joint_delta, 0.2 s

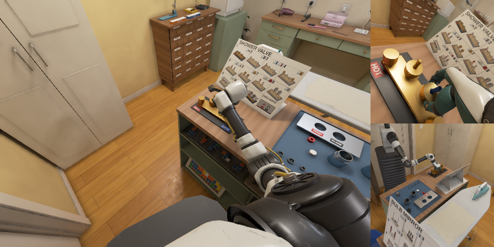R joints 17 31 90 5 -80 45, 499 -486 64, 1 1 -100, 70 -72 0, 43, tips 14 18 124, 24 76 125, 6 75 125, -10 40 59, -21 40 53. Torso joints 405. Base. Head -25 50. Camera 66 -38 643, 57 -27 -77, -42 -91 0

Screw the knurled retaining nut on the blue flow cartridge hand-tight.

R585415399315386701485t503531491i498482496m500483495r500500499l500501499 B500500500 E500500
